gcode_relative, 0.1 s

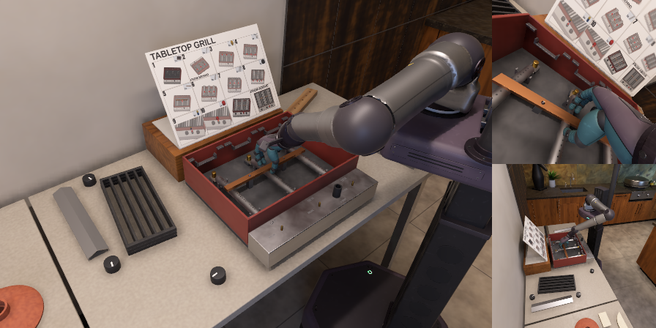R 460 81 73, 2 -1 -100, 91 -41 2, 38, tips 15 19 124, 24 72 125, 6 72 125, -10 41 64, -22 40 57. Base. Camera 56 907 833, 39 -67 -64, -86 -51 1

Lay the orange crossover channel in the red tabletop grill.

G91 G1 X0.0 Y0.0 Z0.0 A0.0 B0.0 C0.0 S30.9
M100 (thumb) 0.0 5.7 -0.7
M100 (index) 0.0 -2.2 -1.1
M100 (middle) 0.0 -3.0 -1.1
M100 (ring) 0.0 -0.1 -1.2
M100 (little) 0.0 -0.1 -1.3
